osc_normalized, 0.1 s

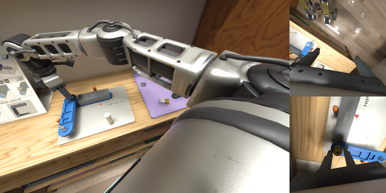R 559 10 90, 0 0 -100, -100 -7 0, 35. L 300 310 353, 0 0 -100, 0 100 0, 110. Base. Head -42 50. Camera 97 -52 434, 48 -43 -77, -67 -74 0

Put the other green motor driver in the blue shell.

[-0.008, -0.014, 0.075, 0.000, 0.000, -0.008, 0.37, 0.000, 0.000, 0.000, 0.000, 0.000, 0.000, -1.00, 0.000, 0.000, 0.000, 0.000, 0.000]
